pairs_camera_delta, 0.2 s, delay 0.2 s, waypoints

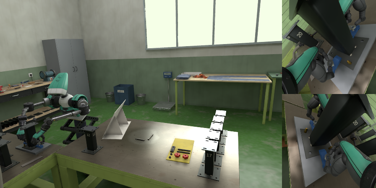R -1065 435 1735, 7 97 22, 32 18 -93, 12, tips 17 27 107, 18 64 109, 6 44 68, -10 41 61, -22 40 54. L -902 444 1655, 3 97 23, 83 -15 54, 12, tips 17 -28 107, 18 -64 108, 6 -45 64, -10 -42 58, -22 -41 52. Base. Camera 836, -6 -97 -25

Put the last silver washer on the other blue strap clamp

R: position x=+1 y=+1 z=-1 grip=-3 thumb thumb_x=+0 thumb_y=+2 thumb_z=-1 index index_x=+1 index_y=-4 index_z=-2 middle middle_x=+0 middle_y=+0 middle_z=+0 ring ring_x=+0 ring_y=+0 ring_z=-1 little little_x=+0 little_y=+0 little_z=+0 | L: position x=+2 y=+2 z=+0 rotation rx=+0.1 ry=+0.0 rz=+0.0 grip=-12 thumb thumb_x=+0 thumb_y=-3 thumb_z=-2 index index_x=+1 index_y=+4 index_z=-2 middle middle_x=+0 middle_y=+0 middle_z=+1 ring ring_x=+0 ring_y=+0 ring_z=+1 little little_x=+0 little_y=+0 little_z=+0 | base forward=+0 left=+0 turn_left=+0.0
